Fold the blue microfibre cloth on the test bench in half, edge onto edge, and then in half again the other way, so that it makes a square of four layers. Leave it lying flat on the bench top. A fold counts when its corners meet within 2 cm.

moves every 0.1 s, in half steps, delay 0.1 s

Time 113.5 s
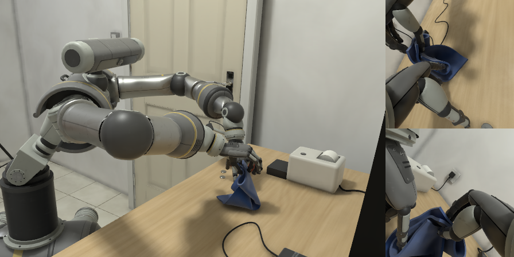C518 R544598463547588499588453498011t514518605i517537599m503548605r489560602l477564592e471549393 L535614488497599514481486597068t513510603i520392594m505466554r492468549l482468546e490555569

R496522499 L494518494
R496518499 L494518494
R498516501 L494518495
R498514501 L495518497
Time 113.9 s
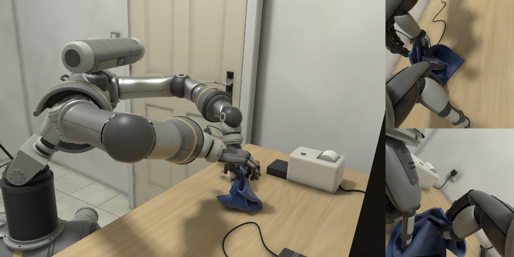C518 R543602463547588499588453498011t514518605i517537599m503548605r489560602l477564592e472550393 L533618487497599514481486597068t513510603i520392594m505466554r492468549l482468546e491557568

R498510501 L497518497
R497506499
L500504500
hold
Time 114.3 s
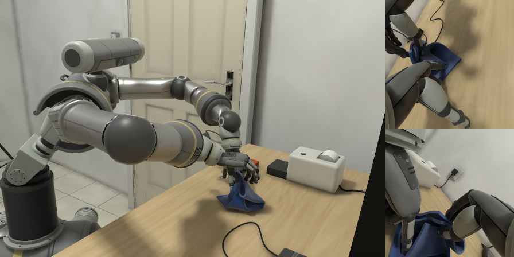C518 R542605463547588499588453498011t514518605i517537599m503548605r489560602l477564592e473551393 L532621486497599514481486597069t513510603i520391593m505466554r492468549l482468546e491559567

hold
L500504500
hold
R507494502499500503500 L500504500
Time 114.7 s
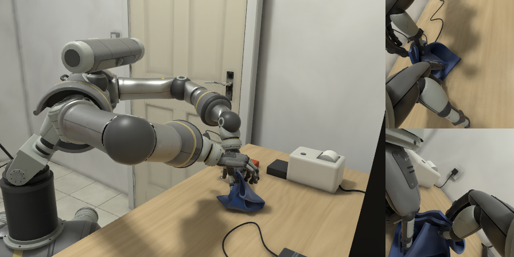C518 R542605463547588499588453498011t514518605i517537599m503548605r489560602l477564592e472551393 L532621486497599513481486597069t513510603i520391593m505466554r492468549l482468546e491559568

R512486505499500504500
R512482505500500506500
R512482505500500506500
R514484504500500506500
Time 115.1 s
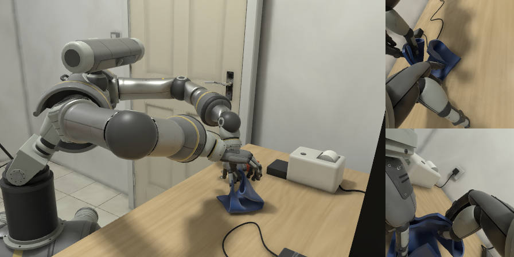C518 R544602463543590499590457498011t514518605i517537599m503548605r489560602l477564592e473549394 L532621486497599513481487597069t513510603i520391593m505466554r492468549l482468546e491559568

R512484505
R507490502501500502500
R503498501501500502500
hold
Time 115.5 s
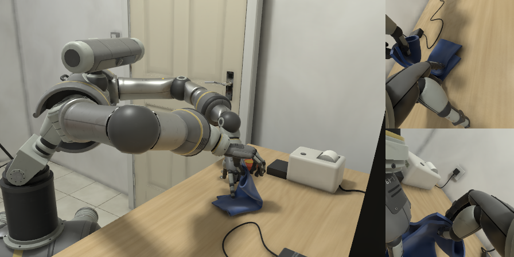C518 R546600464541591499591459498011t514518605i517537599m503548605r489560602l477564592e474547395 L532621486497599513481487597069t513510603i520390593m505466554r492468549l482468546e491559568

hold
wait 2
L495488504
L488476508e497474511
L478480509e495472518
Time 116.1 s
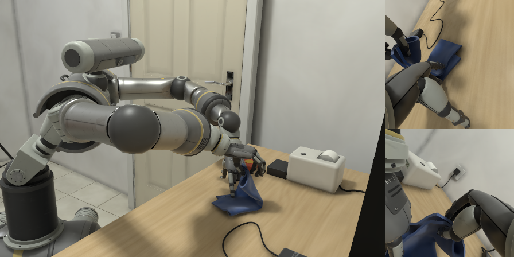C518 R546600464541591499591459498011t514518605i517537599m503548605r489560602l477564592e474547396 L532620486497599513481486597069t513510603i520391593m505466554r492468549l482468546e491559568

L466492506e495482518
L470508503e496492514
L477518499
L484520497
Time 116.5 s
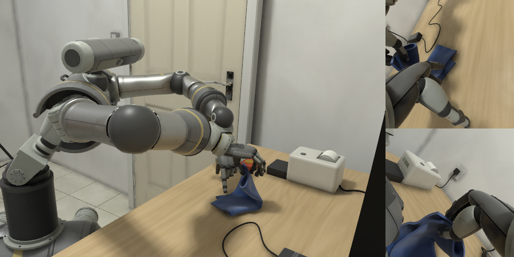C518 R546599464541591499591459498011t514518605i517537599m503548605r489560602l477564592e474547396 L526619488497599514481486597069t513510603i520391593m505466554r492468549l482468546e490554572

R502500499 L492518496
R508500504499492504500
R512500511500486506500 L500504500
R515500514500484506500
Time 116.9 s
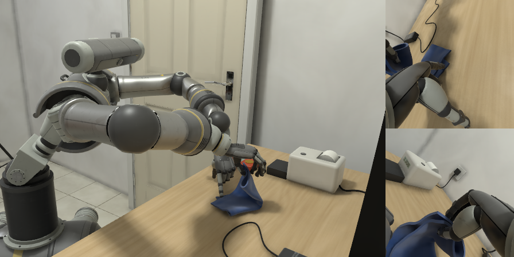C518 R547600465539592500592461500011t514518605i517537599m503548605r489560602l477564592e474546396 L524622487497599514481486597069t513510603i520391593m505466554r492468549l482468546e490556572

R517500514499482509500
R517500514499482509500
R517500514499482509500
R517498514500482508500
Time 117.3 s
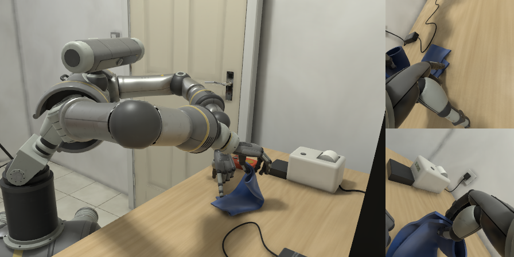C518 R550600468534594504593466513011t514518605i517537599m503548605r489560602l477564592e475544397 L524622487497599513481486597069t513510603i520391593m505466554r492468549l482468546e490556572

R516498512500484506500
R516500512498484507500
R516500512498484507500
R509500508499490504500
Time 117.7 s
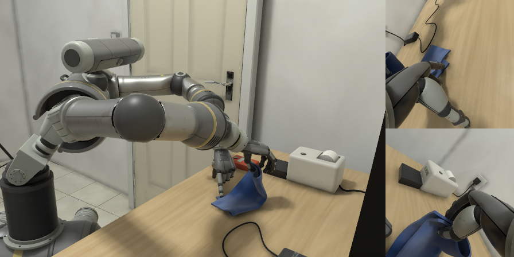C518 R553600471527596507593472525011t514518605i517537599m503548605r489560602l477564592e477542399 L524622487497599513481486597069t513510603i520391593m505466554r492468549l482468546e490556572

R503500503
hold
hold
hold
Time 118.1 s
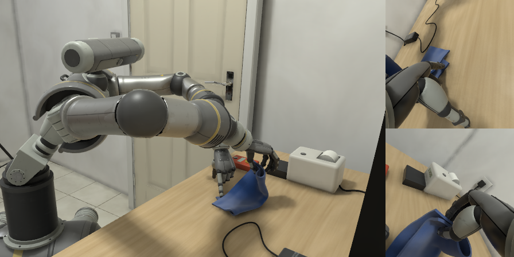C518 R555600472525597508592474529011t514518605i517537599m503548605r489560602l477564592e477541400 L524622487497599513481486597069t513510603i520391593m505466554r492468549l482468546e490556572

hold
hold
hold
R504498505499496504500
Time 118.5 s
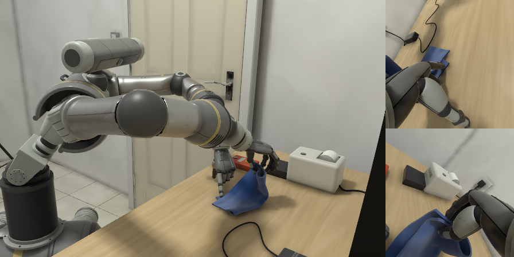C518 R555600472525596508592474529011t514518605i517537599m503548605r489560602l477564592e477541400 L524622487497599513481486597069t513510603i520391593m505466554r492468549l482468546e490556572

R509494510498494507500
R512492513498492507500e511488515 L500502500
R512492513498492507500
R511492513498492507500
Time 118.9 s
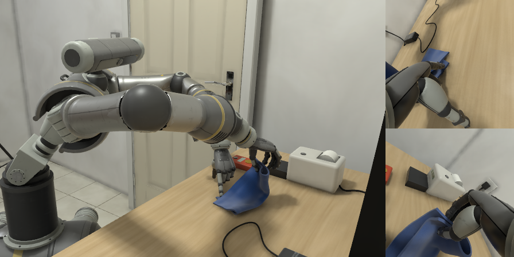C518 R556598474520598508592479534011t514518605i517537599m503548605r489560602l477564592e479539402 L524622487497599513481486597069t513510603i520391593m505466554r492468549l482468546e490556572

R510490512496494508500
R506494506
R503498503500498500500
hold
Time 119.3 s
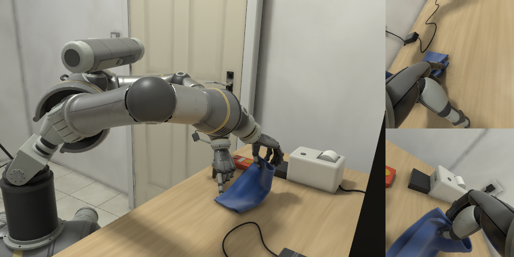C518 R558597476516599506591483538011t514518605i517537599m503548605r489560602l477564592e481535406 L524622487497599513481486597069t513510603i520390593m505466554r492468549l482468546e490556572

hold
hold
R505496503
R508494506
hold
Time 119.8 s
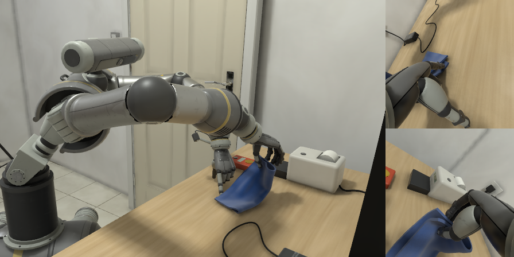C518 R559596476516598507591482538011t514518605i517537599m503548605r489560602l477564592e481535406 L524622487497599513481486597069t513510603i520390593m505466554r492468549l482468546e490556572

R503498501
hold
hold
hold
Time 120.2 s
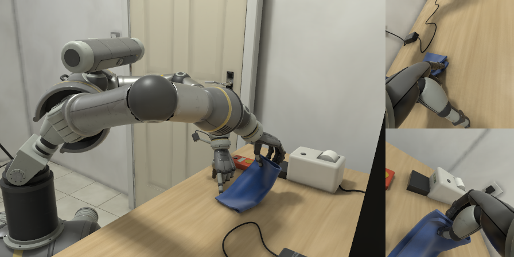C518 R559596477516598507591482538011t514518605i517537599m503548605r489560602l477564592e482535407 L524622487497599513481486597069t513510603i520390593m505466554r492468549l482468546e490556572

R503502501495500510500
R505502503491498519500
R506500505490496522500
R504502501490496522500
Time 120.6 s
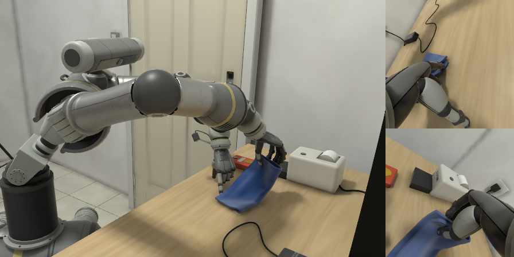C518 R559596477507600503592493539011t514518605i517537599m503548605r489560602l477564592e483533410 L524622487497599513481486597069t513510603i520390593m505466554r492468549l482468546e490556572

R505502503490498522500
R506502505492498521500
R503500503495498512500
hold
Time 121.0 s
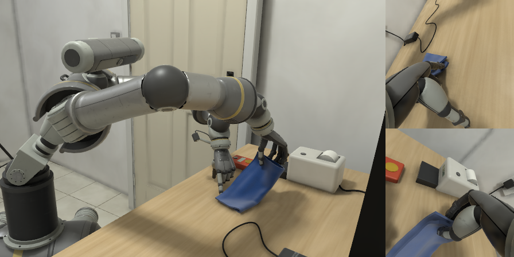C518 R560596478491600496591510541011t514518605i517537599m503548605r489560602l477564592e487531416 L524622487497599513481486597069t513510603i520390593m505466554r492468549l482468546e490556572

hold
L500502500
hold
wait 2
R492504500503494495500
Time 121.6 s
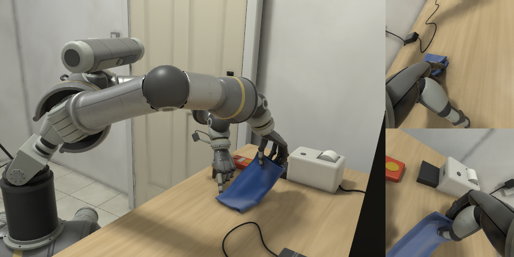C518 R560596478491600496590510541011t514518605i517537599m503548605r489560602l477564592e488531417 L524622487497599513481486597069t513510603i520390593m505466554r492468549l482468546e490556572

R484510503507490487500
R480512502510488484500
R480510504510486484500
R480510502510488484500
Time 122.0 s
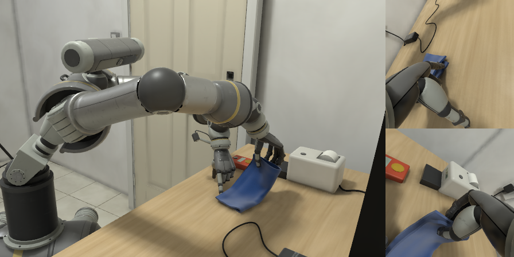C518 R557598478499600500588501547011t514518605i517537599m503548605r489560602l477564592e485532412 L524622487497599513481486597069t513510603i520390593m505466554r492468549l482468546e490556572

R477510499510488484500
R475508493510488484500
R476506491510488484500 L499498503
R476506491510490486500 L497482516
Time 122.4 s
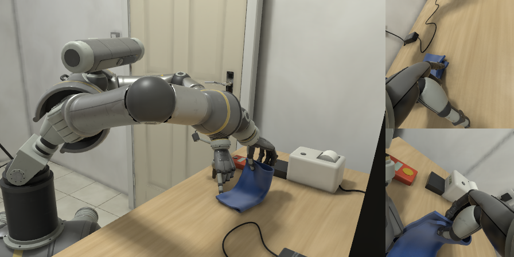C518 R553600478511599507582487555011t514518605i517537599m503548605r489560602l477564592e480536405 L524622487497599513481486597069t513510603i520390593m505466554r492468549l482468546e490556572

R477506493511490488500 L497462530
R486502496506494492500 L504454539
L511458543
L524468543498498501500e491486530
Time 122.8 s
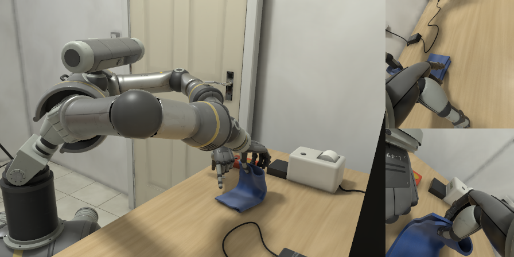C518 R548601477519597515577476559011t514518605i517537599m503548605r489560602l477564592e475541398 L524615493498599514481486597069t513510603i520391593m505466554r492468549l482468546e488553578

R500502500 L534474542496494499500e491490526
L542478539496490499500
L540480536496490499500
L539486532496490499500
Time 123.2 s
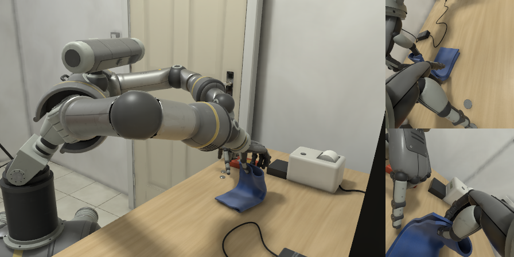C518 R548601477519597515577476559011t514518605i517537599m503548605r489560602l477564592e475541398 L530609502497599511477489597069t513510603i520391593m505466554r492468549l482468546e486551584

L534488527496492499500
L519492515497496499500
L506498505
hold
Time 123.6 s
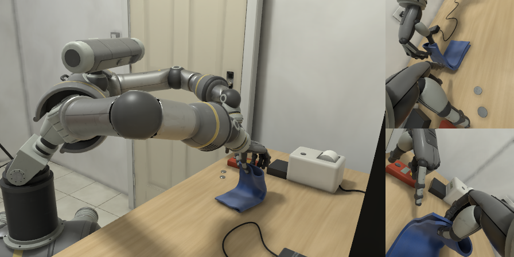C518 R548601477519597515577476559011t514518605i517537599m503548605r489560602l477564592e475541398 L537606508497600508472491596069t513510603i520391593m505466554r492468549l482468546e485552587

hold
hold
hold
R487502492505498494500
R474506483509496489500
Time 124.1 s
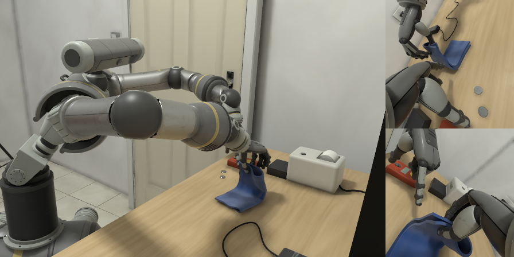C518 R548601477520597515577475559011t514518605i517537599m503548605r489560602l477564592e475541398 L537606508498600508472491596069t513510603i520391593m505466554r492468549l482468546e485552587

R468508479510496486500
R471508480510496486500
R471512480511496488500
R471516482511496488500
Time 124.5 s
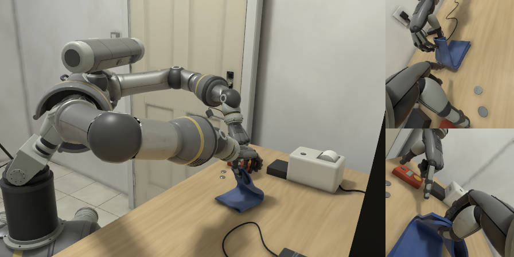C518 R542602472529593523572463559011t514518605i517537599m503548605r489560602l477564592e467549390 L537606508498600508472491596069t513510603i520391593m505466554r492468549l482468546e485552587

R474520483509496489500
R479518488508498491500
R489512493506500494500
hold
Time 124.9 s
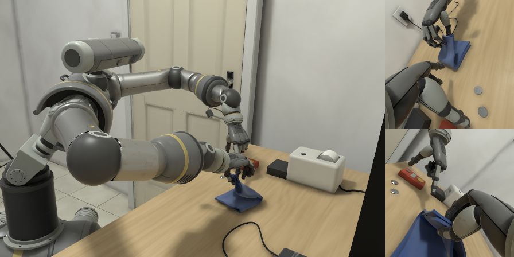C518 R537606469535589530567454558011t514518605i517537599m503548605r489560602l477564592e458557384 L537606507497600508472491596069t513510603i520391593m505466554r492468549l482468546e485552587

hold
hold
hold
R494496495
R489496493
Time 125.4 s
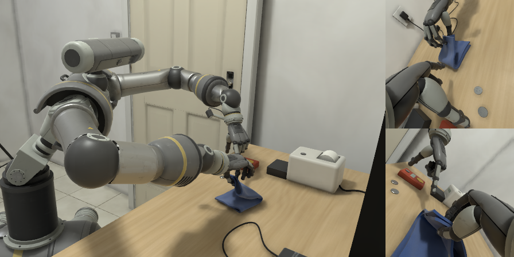C518 R537606469536588531567453557011t514518605i517537599m503548605r489560602l477564592e458558384 L537606507498600508472491596069t513510603i520391593m505466554r492468549l482468546e485552587

R484510490
R486528490501500497500
R491532492503500497500
R494528495503500497500
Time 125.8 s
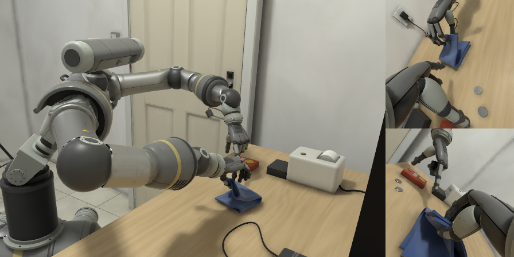C518 R534609467537588531567452557011t514518605i517537599m503548605r489560602l477564592e454560382 L537606508498600508472491596069t513510603i520391593m505466554r492468549l482468546e485552587

R495524497
R495520497
hold
R500504500
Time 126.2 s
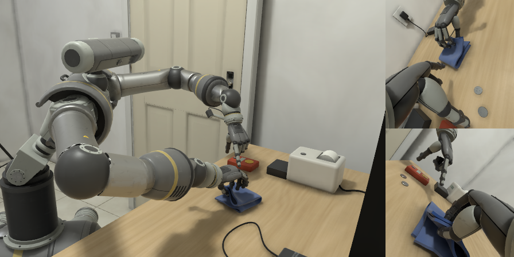C518 R533614467538587532566450556011t514518605i517537599m503548605r489560602l477564592e454563382 L537606507498600508472491596069t513510603i520391593m505466554r492468549l482468546e485552587

hold
R500500500
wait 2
Ri500507505m500507500r500508500l500506500
Ri500515505m500510499r500516500l502503501
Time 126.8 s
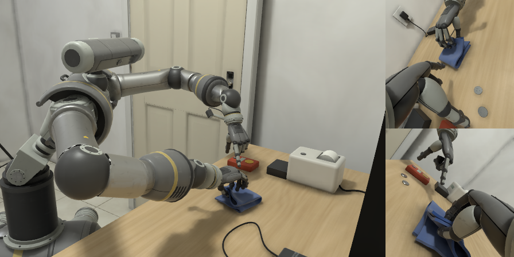C518 R533614467538587532566450556011t514518605i517537599m503548605r489560602l477564592e454563382 L537606508498600508472491596069t513510603i520391593m505466554r492468549l482468546e485552587

Ri500515505m500511500
Ri500513503m500513501l502502500
Ri500515502m500514501l500504500
Ri500514501m500513500l499505500
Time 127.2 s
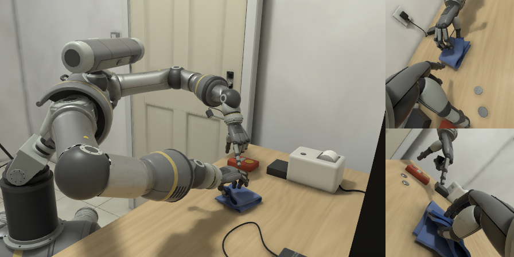C518 R533614467538587532566450556024t514519605i517552605m503560605r489576602l479568592e454563382 L537606507498600508472491596069t513510603i520391593m505466554r492468549l482468546e485552587

Ri500513500r500501500l499504500
Ri500512499l499505499
Rl499505498
hold
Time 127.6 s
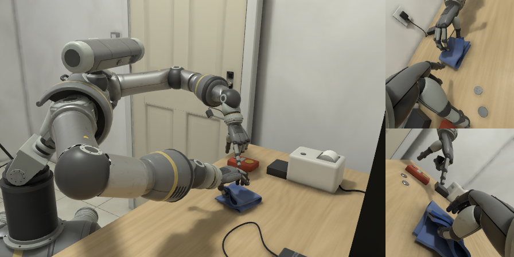C518 R533614467538587532566450556039t514519605i517568606m503573605r489577602l477574592e454563382 L537606507498600508472491596069t513510603i520391593m505466554r492468549l482468546e485552587

hold
hold
R489500491
R476500482
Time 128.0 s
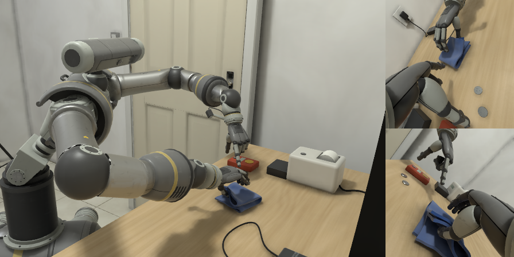C518 R532614466538587532566450556041t514519605i517573605m503573605r489577602l477575592e454563382 L537606507497600508472491596069t513510603i520391593m505466554r492468549l482468546e485552587

R471498480
R473498479499500503500
R474496479497500503500
R475492481495500506500
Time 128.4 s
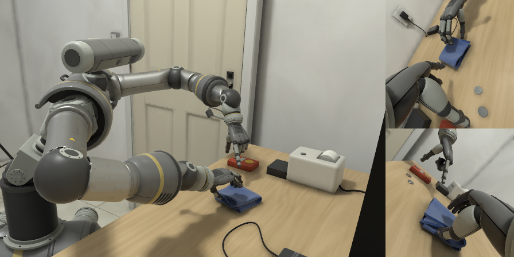C518 R526614462537587531567451557041t514519605i517573605m503573605r489577602l477575592e446564379 L537606508497600508472491596069t513510603i520391593m505466554r492468549l482468546e485552587

R482480483494500508500
R489468485491500511500
R489466487488500514500
R495458489484498517500
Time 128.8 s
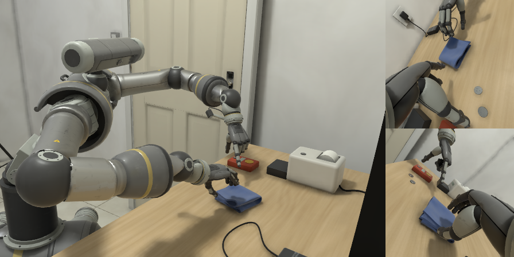C518 R523609457531591526570459559041t514519605i517573605m503573605r489577602l477576591e439564378 L537606508497600508472491596069t513510603i520391593m505466554r492468549l482468546e485552587

R506444492482498522500
R514438498480500523500
R517442501482500522500
R513458500486500517500
